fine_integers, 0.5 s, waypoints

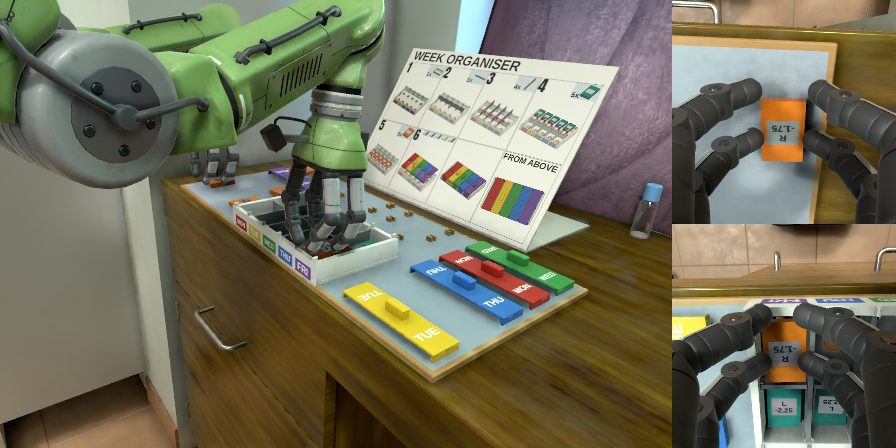R 398 -99 60, -14 -1 -99, 0 100 -1, 12, tips 18 -14 147, 18 14 146, -18 17 147, -18 -17 147. L 425 294 34, -14 0 -99, -2 100 0, 28, tips 19 22 147, 18 -22 147, -18 -21 146, -18 21 146. Base. Camera 81 -541 309, 57 73 -39, 80 -60 4
39787,-9873,5972,48,-30026,173,1221,1837,-1436,14690,1842,1385,14639,-1842,1708,14743,-1842,-1674,14743,42505,29366,3401,250,-30023,10,2827,1850,2240,14703,1842,-2187,14672,-1842,-2135,14623,-1842,2136,14615,0,0,0

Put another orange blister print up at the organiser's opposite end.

39807,-9944,5917,58,-30080,22,2598,1837,-2236,14690,1842,2285,14739,-1842,406,13944,-1842,-374,13941,42505,29372,3407,251,-30025,9,1853,1850,1640,14703,1842,-1687,14672,-1842,-1735,14723,-1842,1736,14715,-3,10,-1
